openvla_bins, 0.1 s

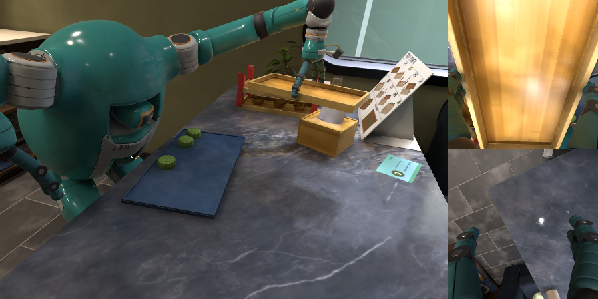R -309 85 430, -4 89 46, 60 -35 72, 126, tips 0 -75 146, 12 74 147, -12 74 147. L 254 -183 962, -4 89 46, -60 35 -72, 126, tips 0 89 137, 12 -86 139, -12 -86 139. Base. Camera 472, 4 -89 -46

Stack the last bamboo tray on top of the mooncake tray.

128 128 128 128 128 128 255 128 128 128 128 128 128 128 128 128 128 128 128 128 128 128 255 128 128 128 128 128 128 128 128 128 123 142 133
